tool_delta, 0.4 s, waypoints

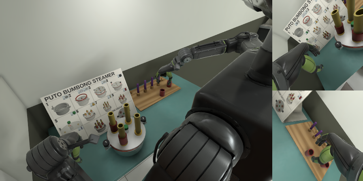R 151 524 737, 1 100 -1, -90 1 45, 50, tips 15 15 125, 24 79 126, 6 80 125, -10 40 66, -21 39 59. L -245 497 261, 0 100 0, 35 0 -94, 41, tips 15 -19 124, 23 -75 125, 6 -75 125, -10 -40 66, -22 -39 60. Base. Camera 1470, -4 62 78, 100 6 0

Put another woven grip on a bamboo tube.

R493506563500500500499t500500500i500500500m500500500r500500500l500500500 L500500500500500500501t500500500i500501500m500500500r500500500l500501500 B500500500
